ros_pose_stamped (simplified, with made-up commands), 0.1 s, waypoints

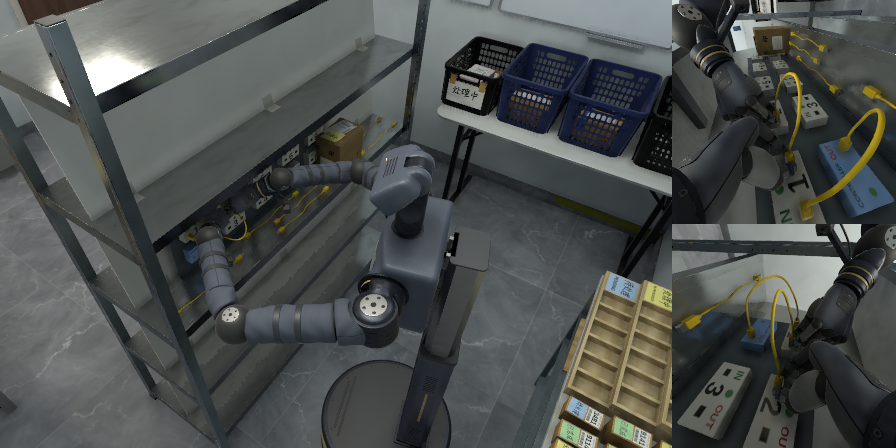R 663 -168 191, 79 -21 -58, 29 96 4, 1, tips 16 35 124, 16 59 126, 7 45 63, -10 43 56, -22 42 51. L 692 -71 192, 78 -27 -56, 30 95 -5, 2, tips 18 -34 124, 17 -58 126, 7 -45 63, -10 -43 56, -22 -41 51. Base. Camera -24 844 1266, 21 -68 -70, -95 -30 1
right_pose: {position: {x: 0.6626, y: -0.1676, z: 0.1910}, orientation: {x: 0.138, y: 0.878, z: -0.048, w: 0.455}}
right_gripper: {position: 0.0012}
right_thumb: {thumb_x: 0.0162, thumb_y: 0.0355, thumb_z: 0.1237}
right_index: {index_x: 0.0157, index_y: 0.0585, index_z: 0.1258}
right_middle: {middle_x: 0.0067, middle_y: 0.0449, middle_z: 0.0627}
right_ring: {ring_x: -0.0100, ring_y: 0.0427, ring_z: 0.0562}
right_little: {little_x: -0.0222, little_y: 0.0417, little_z: 0.0507}
left_pose: {position: {x: 0.6915, y: -0.0710, z: 0.1921}, orientation: {x: 0.122, y: 0.876, z: -0.090, w: 0.458}}
left_gripper: {position: 0.0019}
left_thumb: {thumb_x: 0.0182, thumb_y: -0.0345, thumb_z: 0.1237}
left_index: {index_x: 0.0168, index_y: -0.0576, index_z: 0.1255}
left_middle: {middle_x: 0.0068, middle_y: -0.0451, middle_z: 0.0625}
left_ring: {ring_x: -0.0098, ring_y: -0.0431, ring_z: 0.0557}
left_little: {little_x: -0.0217, little_y: -0.0414, little_z: 0.0509}
base: {forward: 0.0000, left: 0.0000, turn_left: 0.000}

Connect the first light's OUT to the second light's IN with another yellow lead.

right_pose: {position: {x: 0.6678, y: -0.1719, z: 0.1891}, orientation: {x: 0.141, y: 0.877, z: -0.059, w: 0.456}}
right_gripper: {position: 0.0000}
right_thumb: {thumb_x: 0.0185, thumb_y: 0.0657, thumb_z: 0.1094}
right_index: {index_x: 0.0227, index_y: 0.0263, index_z: 0.1089}
right_middle: {middle_x: 0.0067, middle_y: 0.0449, middle_z: 0.0625}
right_ring: {ring_x: -0.0102, ring_y: 0.0431, ring_z: 0.0569}
right_little: {little_x: -0.0219, little_y: 0.0417, little_z: 0.0505}
left_pose: {position: {x: 0.6970, y: -0.0726, z: 0.1901}, orientation: {x: 0.117, y: 0.875, z: -0.088, w: 0.462}}
left_gripper: {position: 0.0000}
left_thumb: {thumb_x: 0.0202, thumb_y: -0.0640, thumb_z: 0.1102}
left_index: {index_x: 0.0216, index_y: -0.0274, index_z: 0.1104}
left_middle: {middle_x: 0.0068, middle_y: -0.0451, middle_z: 0.0624}
left_ring: {ring_x: -0.0099, ring_y: -0.0432, ring_z: 0.0554}
left_little: {little_x: -0.0212, little_y: -0.0408, little_z: 0.0517}
base: {forward: 0.0003, left: 0.0000, turn_left: 0.000}
